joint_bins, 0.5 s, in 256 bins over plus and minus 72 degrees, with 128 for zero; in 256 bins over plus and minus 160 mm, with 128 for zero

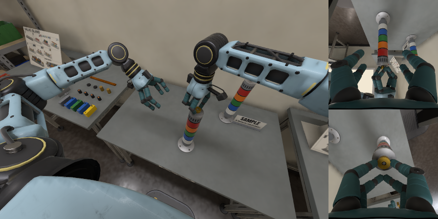R joints 103 4 -96 77 104 -87 -84, 462 54 340, 0 0 -100, -91 41 0, 22, tips 18 -17 130, 19 20 131, -19 6 126, -19 -6 127. L joints 62 73 -59 108 121 -71 -150, 448 201 336, 3 -70 -72, 100 4 0, 80, tips 19 48 131, 19 -48 131, -19 -48 131, -19 48 131. Torso joints 757. Base. Camera 123 33 712, 57 26 -78, 41 -91 0

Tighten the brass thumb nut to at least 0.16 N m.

131 128 124 127 131 130 163 16 128 128 128 128 128 128 128 128 128 128 128 128 128 128 128 128 128 128 128 183 128 128 128 128 128 128 128 128 128 128 128 128 127 128 128 128
